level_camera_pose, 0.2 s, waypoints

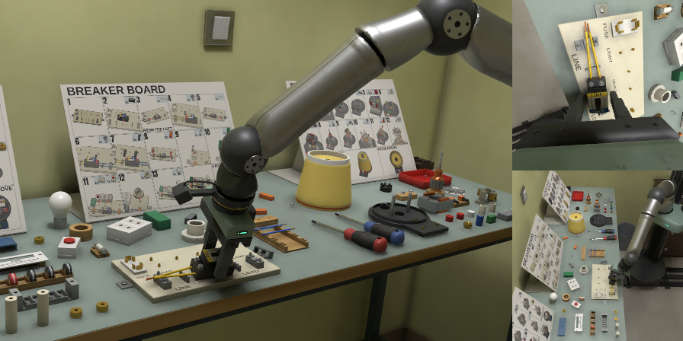R -32 455 1047, -16 94 29, -45 -33 83, 46. Camera 500, 2 27 96, 100 -9 0
R492614512484594529455467583046

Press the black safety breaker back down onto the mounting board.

R492615512
